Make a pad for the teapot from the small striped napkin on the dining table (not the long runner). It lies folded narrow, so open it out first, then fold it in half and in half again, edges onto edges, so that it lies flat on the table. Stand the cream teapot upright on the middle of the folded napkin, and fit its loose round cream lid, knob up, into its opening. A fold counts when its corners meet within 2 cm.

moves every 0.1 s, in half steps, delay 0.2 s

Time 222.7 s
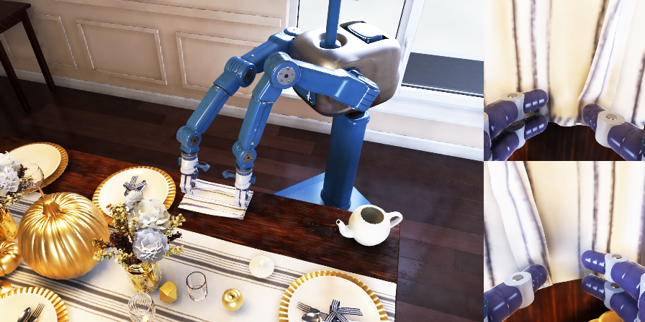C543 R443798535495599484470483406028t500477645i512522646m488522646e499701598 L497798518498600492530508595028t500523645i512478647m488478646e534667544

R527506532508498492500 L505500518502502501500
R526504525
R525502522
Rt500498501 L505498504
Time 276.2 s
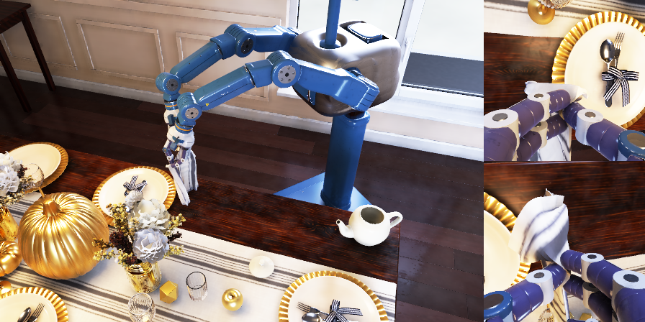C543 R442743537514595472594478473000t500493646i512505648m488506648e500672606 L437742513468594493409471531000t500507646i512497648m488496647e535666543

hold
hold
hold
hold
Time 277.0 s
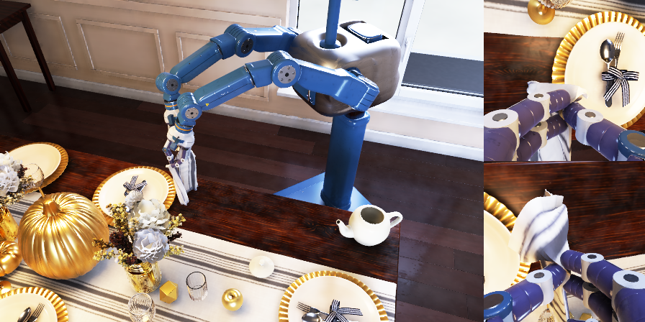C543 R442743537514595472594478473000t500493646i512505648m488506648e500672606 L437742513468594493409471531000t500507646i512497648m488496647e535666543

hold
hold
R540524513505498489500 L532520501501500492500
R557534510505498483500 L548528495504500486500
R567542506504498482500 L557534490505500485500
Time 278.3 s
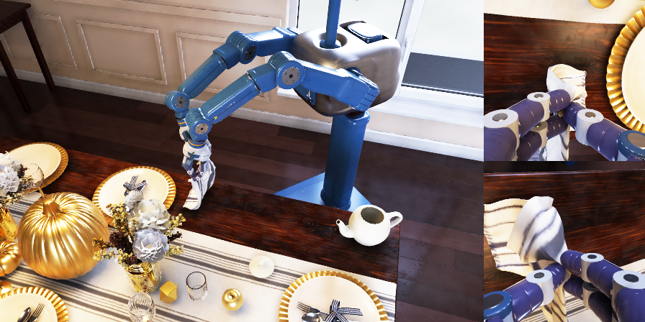C543 R462757531536589474587458476000t500493646i512505648m488506648e502679600 L457757508488599500405489530000t500507646i512497648m488496647e538664537

R566552505501498478500 L548540491503502493500
R563548506498498479500 L545538492503502493500
R560546507498498479500 L543538491501500494500
R559544506498498479500 L541536492501500494500
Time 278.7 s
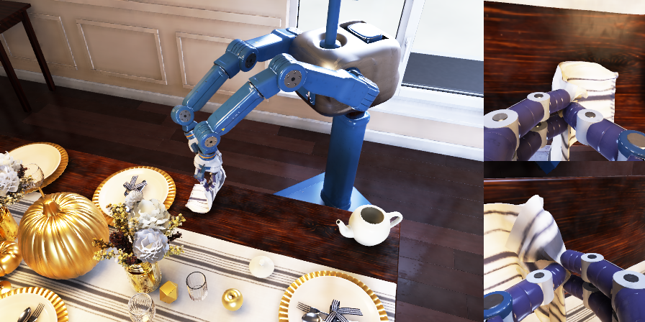C543 R472767528549583474581446478000t500493646i512505648m488506648e502686598 L467766505495600502405494530000t500507646i512497648m488496647e538665534

R559544506497498481500 L541536492
R555538509497498483500 L536532492502500496500
R551532509498500484500 L531524494502500496500
R538520512 L519514497
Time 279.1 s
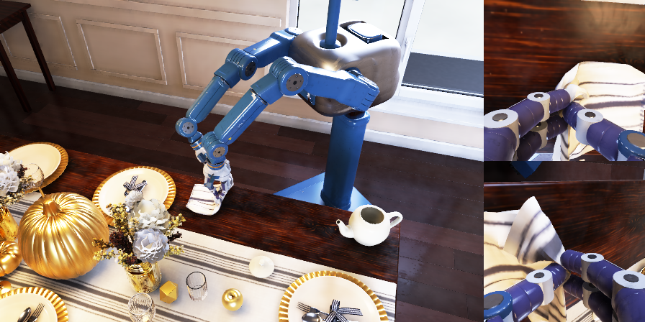C543 R480775526558577472575436480000t500493646i512505648m488506648e501694597 L475774503498600503405498530000t500507646i512497648m488496647e539666530

hold
R523502517 L504498502
hold
hold
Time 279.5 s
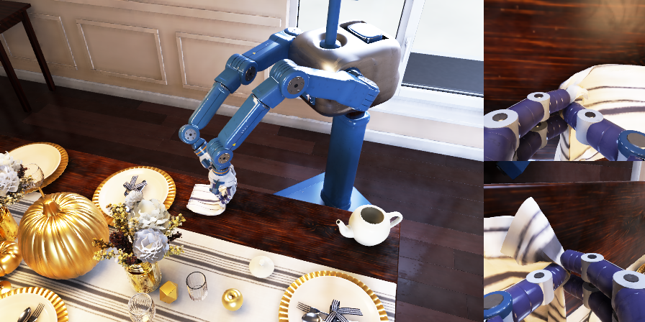C543 R483778526561574471572433481000t500493646i512505648m488506648e501697597 L478777502500600504405499530000t500507646i512497648m488496647e539666529

hold
R502502521504500506500 L482496507497500501500
R483502528506500516500 L461494514497500503500
R470508533508502521500 L450502519496500505500
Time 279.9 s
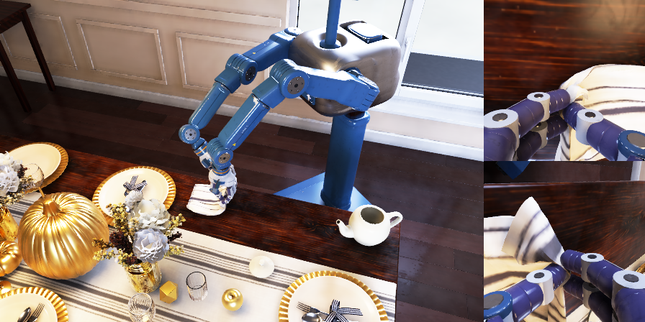C543 R482777526560575472573435480000t500493646i512505648m488506648e501697597 L477777502500600503405499530000t500507646i512497648m488496647e539667530

R468516532508502521500 L447510520495500507500
R468526532506502522500 L445520520493500510500
R471532531504502521500 L448526519491500509500
R474534530504502521500 L455530517491500509500
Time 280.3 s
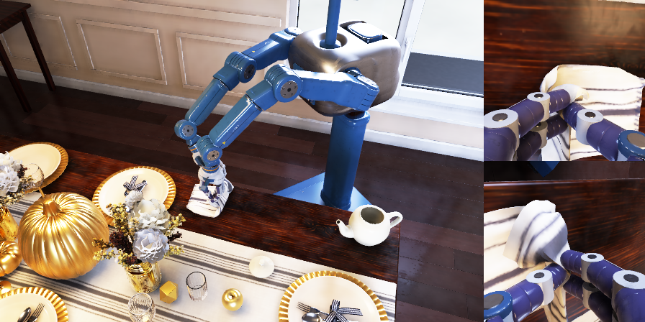C543 R471780529546585474583449477000t500493646i512505648m488506648e500695598 L465780506496600500405496530000t500507646i512497648m488496647e534674534

R479534528504502521500 L464530517493500510500
R482532525503502519500 L471532516493498512500
R485532524502502516500 L474532515493500512500
R490532524502502516500 L476530514493500510500
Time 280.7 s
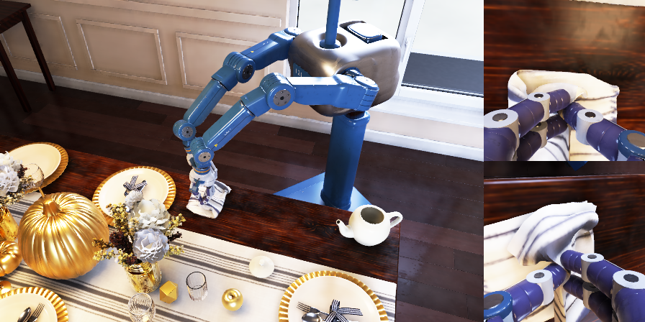C543 R460788532530592475590464474000t500493646i512505648m488506648e499697599 L455788509489599494405492530000t500507646i512497648m488496647e530683536

R492530523502502514500 L480526515495500511500
R505518519501500507500 L493516512
R514508517501500503500
hold
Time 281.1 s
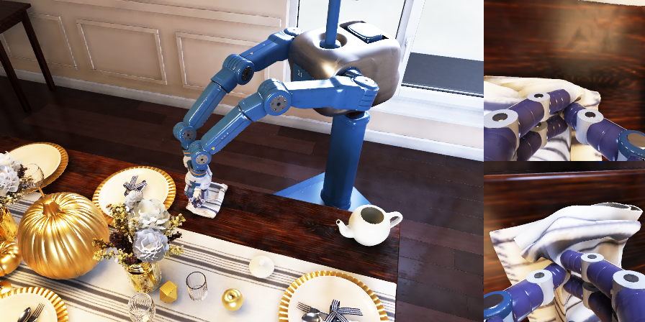C543 R455793533522594476592471473000t500493646i512505648m488506648e498699600 L450792510484598491406487531000t500507646i512497648m488496647e529689538

hold
hold
hold
hold
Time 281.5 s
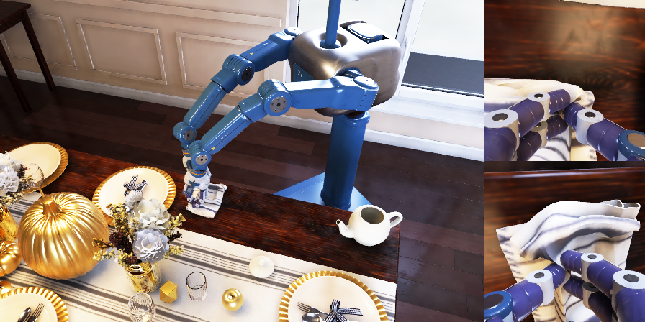C543 R455792533521595476592472473000t500493646i512505648m488506648e498699600 L449792510483598491406486531000t500507646i512497648m488496647e529689538

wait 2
R513506521499496502500 L508502512501496503500
R502510521497492507500 L499500517501492507500
R502516521497494507500 L500504520501494507500
R510520517496496505500 L507508518503496503500
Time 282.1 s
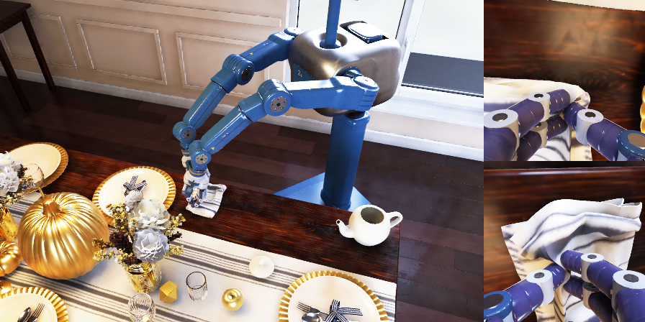C543 R453793533519595475594475476000t500493646i512505648m488505648e497699600 L448791511480597490405483528000t500507646i512497648m488496647e529689538

R522520514 L514512513504498502500
R532516512497498497500 L521512507
R537514510498498495500 L527512503504500500500
R538512512501500494500 L525508502
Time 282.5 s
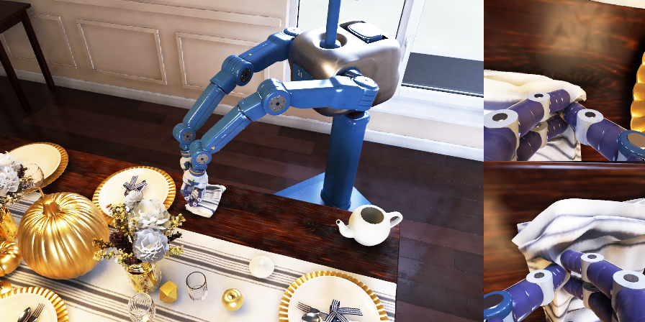C543 R452796533517595472595477478000t500493646i512505648m488505648e497700600 L447793512478597491405481526000t500507646i512497648m488496646e528689539

R535508515 L521506503
hold
R525504518502498496500 L510500507
hold
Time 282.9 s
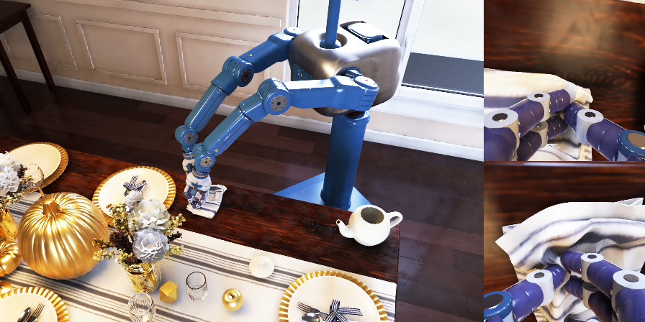C543 R454797532518594471594475478000t500493646i512505648m488505648e498701600 L450795511478597492405480525000t500507646i512497648m488496646e529688538

hold
hold
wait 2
R524502519
hold
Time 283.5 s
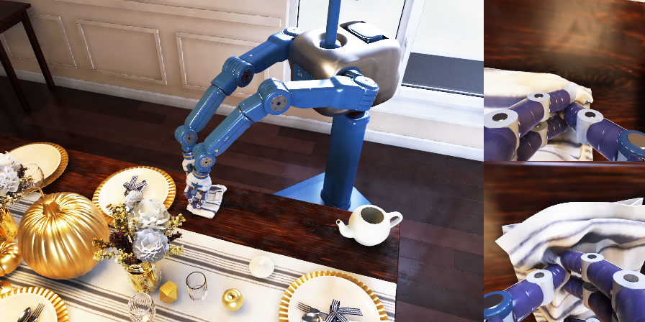C543 R454797532518594472595475479000t500493646i512505648m488505648e498701600 L450795512478597492405480525000t500507646i512497648m488496646e529688538

hold
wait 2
R527504518t500513493i500490494m500490495 Lt500488494i500511495m500507496
Rt500502496i500500497m500500497 L508500506t500499497i500499497m500498498
R525502518t500489499i500512499m500512499 Lt500511499i500487499m500487500
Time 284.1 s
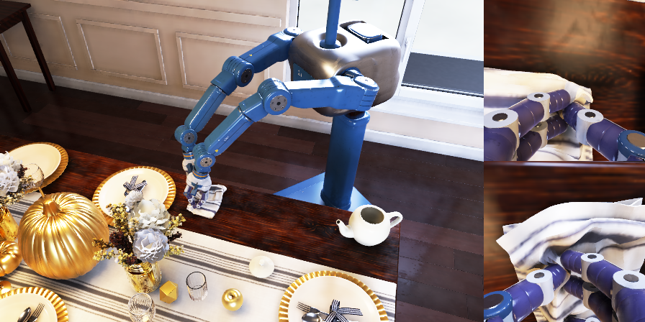C543 R454797532518594472595475479000t500493646i512505648m488505648e498701600 L450795512478597492405480525000t500507646i512497648m488496646e529688538

R525502518t500485500i500516500m500515500 Lt500515500i500483499m500483500
R526502516t500485501i500516500m500516501 Lt500515501i500483500m500484501
R526502516t500492500i500509500m500508500 L508500506t500508501i500490501m500491501
R525502518t500497500i500503500m500503500 Li500496500
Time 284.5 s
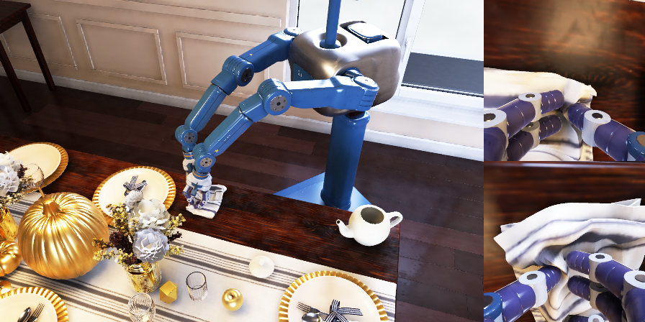C543 R454796532518594471595475479020t500481646i512518647m488518647e498700600 L450795512478597492405480525020t500520645i512483646m488482646e529688538

R525502518501500498500 L511500505
R526502516
R526500516 L508496506
R521488516 L507482505
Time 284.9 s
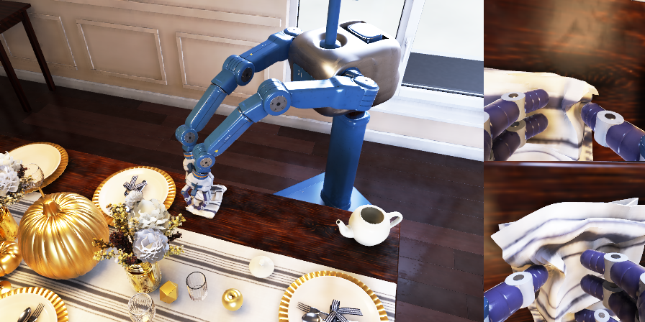C543 R455796532518594471595476478026t500478645i512521647m488521647e498699599 L450795512478597492405480525027t500523646i512479646m488479647e529689538

R520474515 L507466505
R516462518 L509456504
R513456521499500497500 L514454502
R512456523 L515454500
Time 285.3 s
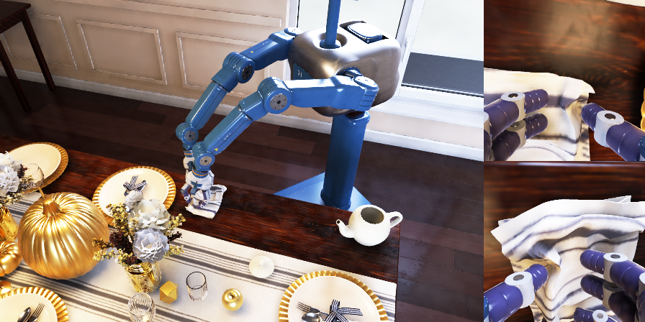C543 R454791532517594471595476478026t500477646i512521647m488521647e499693599 L449790511477597492405480525027t500523646i512479646m488479647e529684538

R512460523 L513458499
R512474518501498498500 L509472500502502501500
L505490502
hold
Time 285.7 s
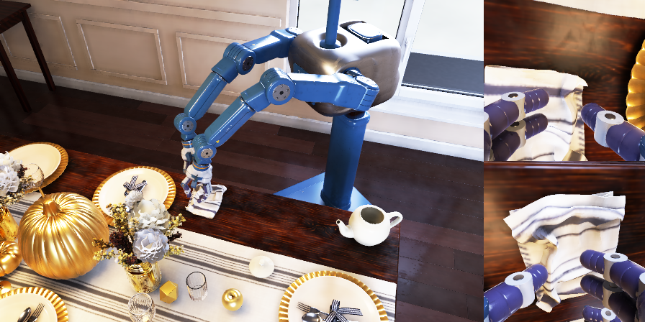C543 R453782534517594470595476479026t500477646i512521647m488521647e500685600 L451782510478597493405480526027t500523646i512479646m488479647e531677539

hold
hold
hold
R508480526495500496500t500494500i500506500m500506500 L519508511510502511500
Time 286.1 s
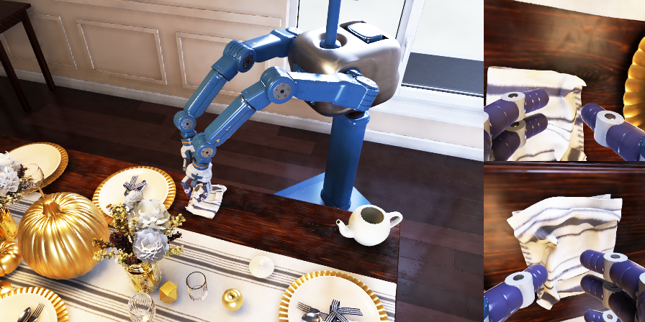C543 R453782535518594471595475479026t500477646i512521647m488521647e500685600 L451782510478597493405480526027t500523646i512479646m488479647e531678539

R509464550492500492500t500482500i500518500m500518500 L532520516522504520500
R511456568492498492500t500471500i500529500m500529500 L538528519523504523500t500499500
R516460573494498493500t500463500i500536500m500536500 L529532517520504520500
R517466565t500463499i500535500m500535500 L512540518514502513500
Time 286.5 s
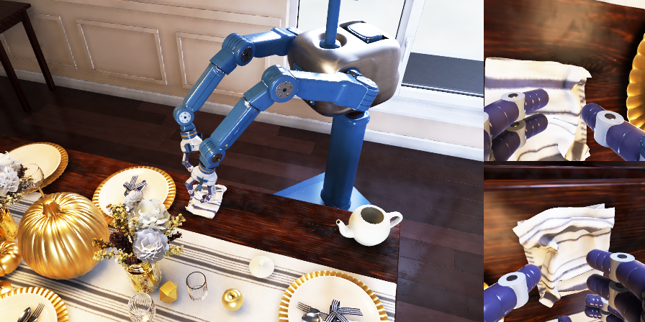C543 R454777543521592467594471480056t500462646i512535647m488535647e499676605 L455786512467594504409467525027t500523646i512479646m488479647e533674535

R515478550t500476500i500523500m500523500 L492540518508502508500
R510488526t500489500i500513499m500513499 L478528514
Rt500495499i500507499m500507499 L474514515
Rt500496499 L474504515
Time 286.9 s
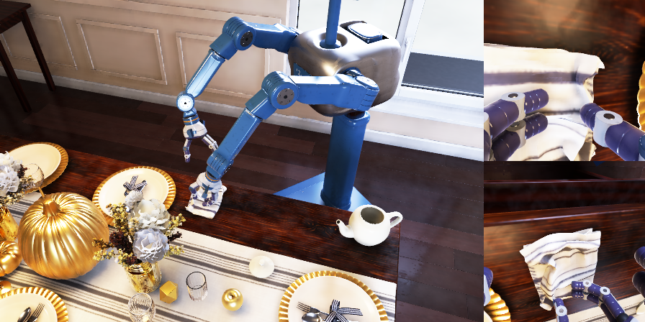C543 R456772554522591466593470480125t500427646i512570647m488570647e500666610 L453794515462592510411460523026t500522646i512479646m488479647e532681533

R508498501t500498499 L476500514
L477498512
L477496512
L479496513
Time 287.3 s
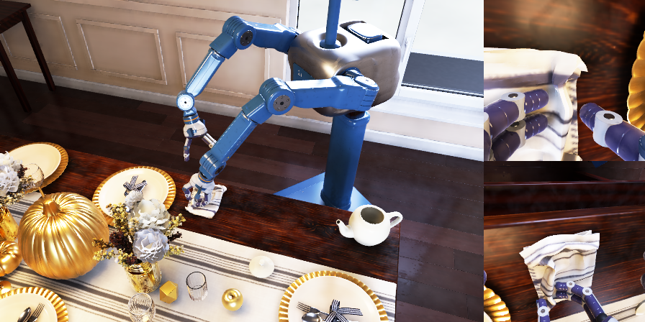C543 R456772554523591466593469480126t500425645i512574647m488574647e500666610 L447795517462592510411461523026t500522646i512479646m488479647e530687534

L479496513
L485496515500500500500
L489492515501500498500
L500478511501500498500
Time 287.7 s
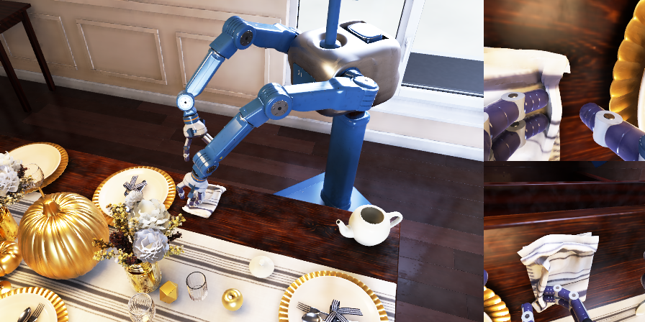C543 R456772554523591466593469480126t500425645i512574647m488574647e500666610 L441795518462592510411461523026t500522646i512479646m488479647e529692535

L514464504500500496500
L535450496498500490500
L555448489498502486500
L557456490499502487500
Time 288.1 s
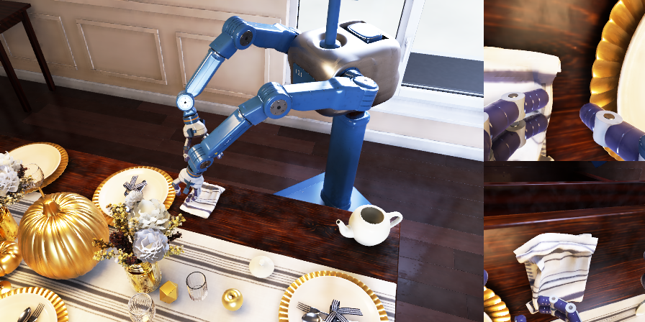C543 R456772554523591466593469480126t500425645i512574647m488574647e500666610 L441786517466594508409465523026t500522646i512479646m488479647e529688536

L548472495499500488500
L530486500
L514494504
L507498505501502498500
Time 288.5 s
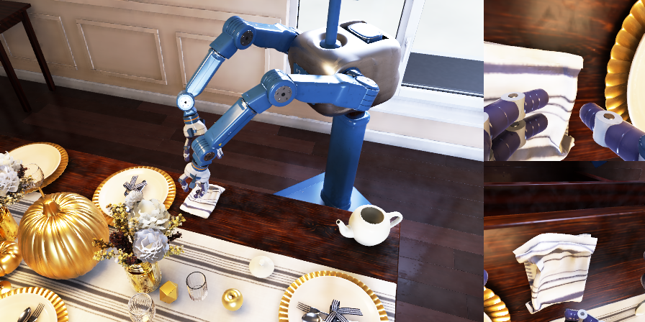C543 R456772554523591466593469480126t500425645i512574647m488574647e500666610 L449781515472596507407471524026t500522646i512479646m488479647e532678536

hold
hold
hold
hold
hold
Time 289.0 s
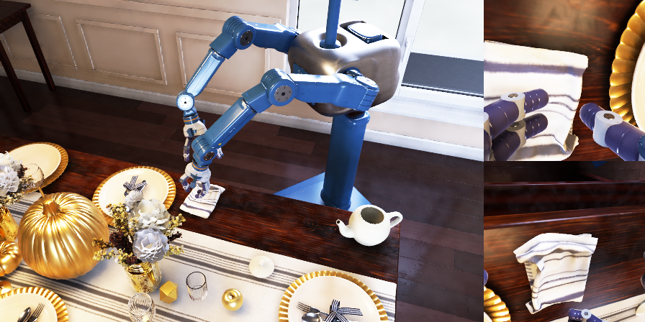C543 R456772554523591466593469480126t500425645i512574647m488574647e500666610 L449781515473596507407472524026t500522646i512479646m488479647e532678536

R504498500
hold
R504496500
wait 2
R487500505 L499522502501500498500
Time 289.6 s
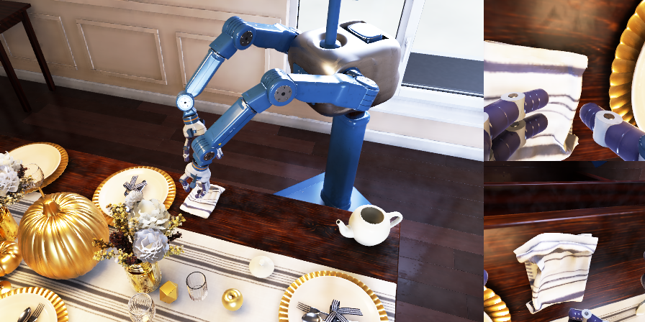C543 R456772553523591466593469480126t500425645i512574647m488574647e500667610 L449781515473596507407472524026t500522646i512479646m488479647e532678536

R466502509 L498552499501500494500
R453504512 L507562499501500494500
R453504512 L513552499500500496500
R461502514 L520538500
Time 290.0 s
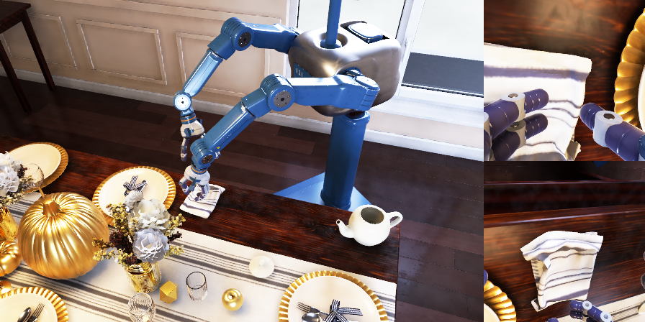C543 R450773554523591466593469480126t500425645i512574647m488574647e495671612 L448789514476597507406475524026t500522646i512479646m488479647e530688535

R470498513 L528528501
R485498509 L532514501499500502500
L533504499
L533500499
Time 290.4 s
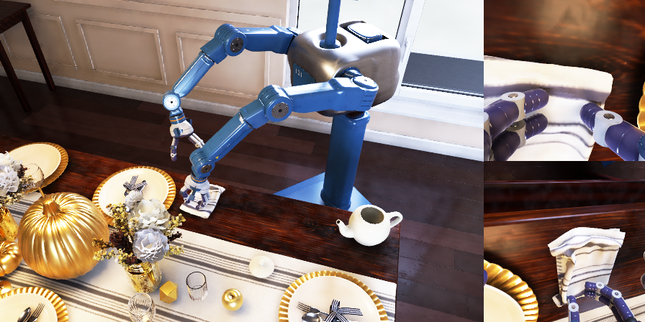C543 R441774557523591466593469480126t500425645i512574647m488574647e490677615 L449796512476597506406476524026t500522646i512479646m488479647e530691533

L533498499
L535500500
L531496498
L531496498
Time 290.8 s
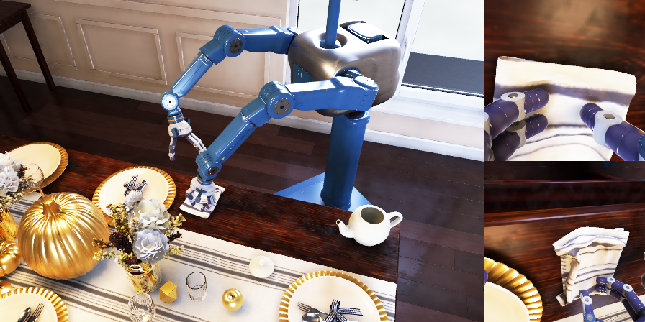C543 R441774557523591466593469480126t500425645i512574647m488574647e490677615 L455797511476597506406475524026t500522646i512479646m488479647e531686532

L529494498
L529492498
L524486500
L516474503
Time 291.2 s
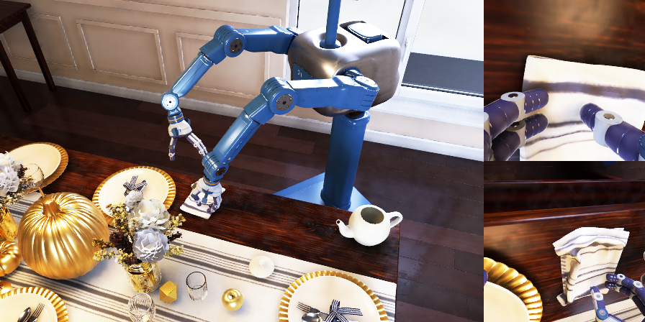C543 R441774557523591466593469480126t500425645i512574647m488574647e490677615 L461796510476597506406475524026t500522646i512479646m488479647e533681531

L504462506
L483450514501502498500
L466444522500502496500
L464450521
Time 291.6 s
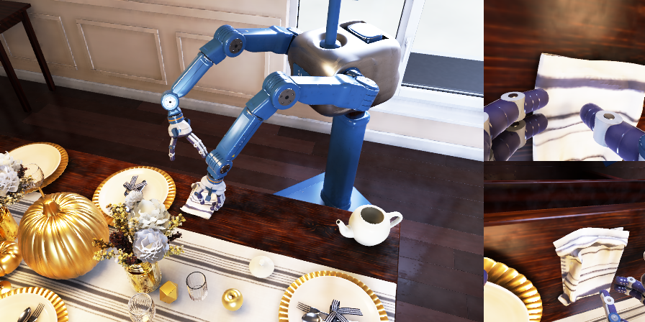C543 R441774557523591466593469480126t500425645i512574647m488574647e490677615 L462791510476597506406476524026t500522646i512479646m488479647e534676532

L472460518499500497500
L488478512
L499490506
hold
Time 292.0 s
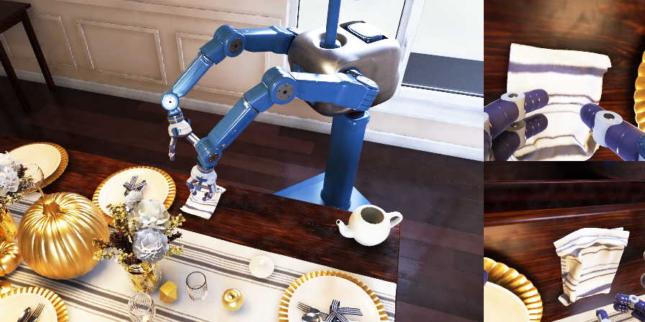C543 R441774557523591466593469480126t500425645i512574647m488574647e490677615 L454781513479598505405479525026t500522646i512479646m488479647e533676536

hold
hold
hold
L503526508501500503500
L502554510502500505500
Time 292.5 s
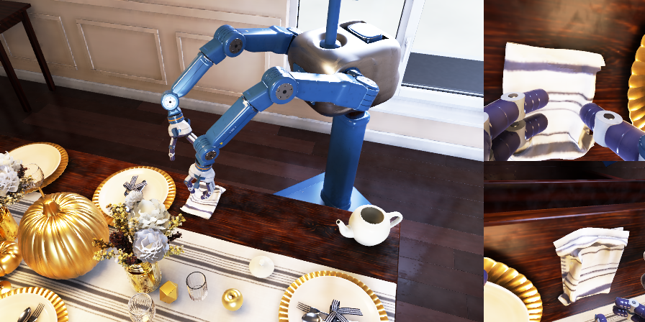C543 R441774557523591466593469480126t500425645i512574647m488574647e490677615 L454781513479598505405478525026t500522646i512479646m488479647e533676536

L504562511502500505500
L506550507
L510538507501500503500
L514526504
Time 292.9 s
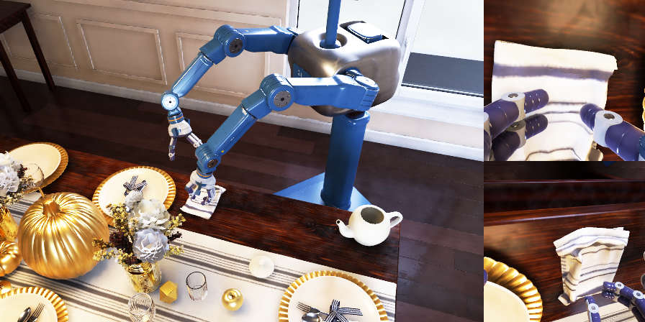C543 R440774557523591466593469480126t500425645i512574647m488574647e490677615 L454794514477597506406476524026t500522646i512479646m488479647e531684535

R507496503 L519512502
L524504500
L527498499
L529496500
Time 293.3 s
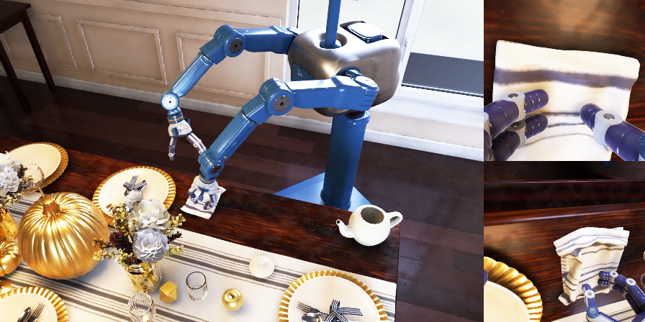C543 R440774557523591466593469480126t500425645i512574647m488574647e490677615 L457797513476597506406475524026t500522646i512479646m488479647e531685534

L529496500
L527496499
L517496501
L509498504
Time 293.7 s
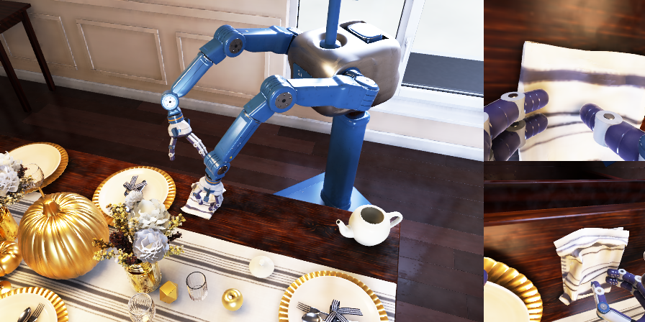C543 R440774557523591466593469480126t500425645i512574647m488574647e490677615 L462797512476597506406475524026t500522646i512479646m488479647e532681533

hold
hold
R507500490498500505500t500505500i500494500m500494500 L504486506501502503500
R506502476495502511500t500512500i500488500m500488500 L503478508500502504500
R507502470494502513500t500512500i500489500m500489500 L498476510502500505500
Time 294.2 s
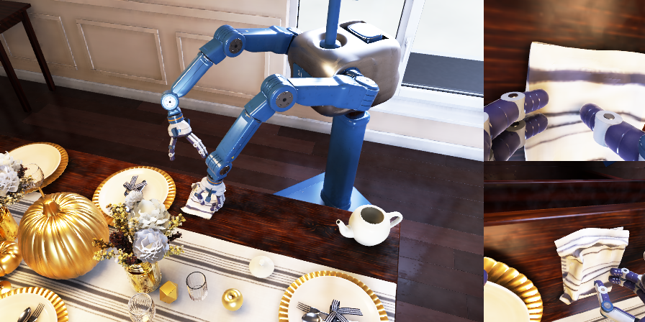C543 R440774557523591466593470480126t500425645i512574647m488574647e491677614 L462797512476597506406475524026t500522646i512479646m488479647e532680533

R506502472495502511500t500510500i500490500m500489500 L496480514502500505500
R503504473495502511500t500507500i500489500m500489500 L490486517501500507500
R504506471494502513500t500505500i500489500m500489500 L487490520503500508500
R506506472494502513500t500505500i500489500m500489500 L487494520503500508500
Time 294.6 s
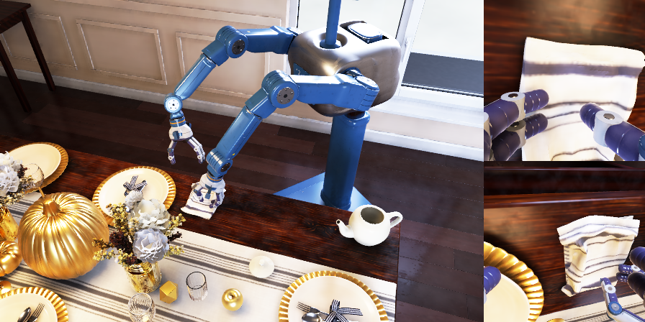C543 R440775550514592463595477479104t500439646i512560647m488560647e493677611 L461793514473596507407472524026t500522646i512479646m488479647e533677534

R506506472494504513500t500506500i500489500m500489500 L489494519503502508500
R508508473495502511500t500507500i500489500m500489500 L496496514
R507512475495502511500t500508500i500489500m500489500 L501496507501500503500
R508514477496502509500t500509500i500489500m500489500
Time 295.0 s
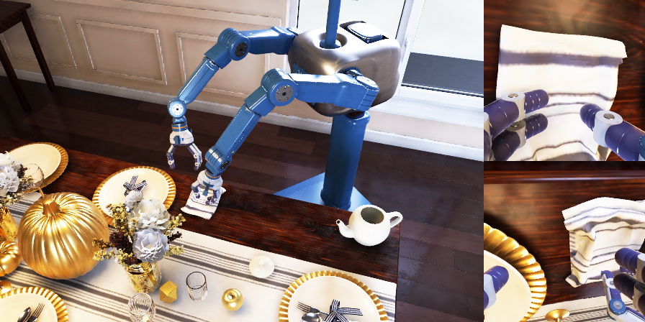C543 R439777543505592460596485478084t500446646i512547647m488546647e495678608 L457792517468594508409467524026t500522646i512479646m488479647e532678536

R508514477496502509500t500509500i500488500m500488500
R510516478496502509500t500509500i500488500m500488500
R511518481496500509500t500508500i500487500m500488500
R511518481497500507500t500511500i500487500m500487500
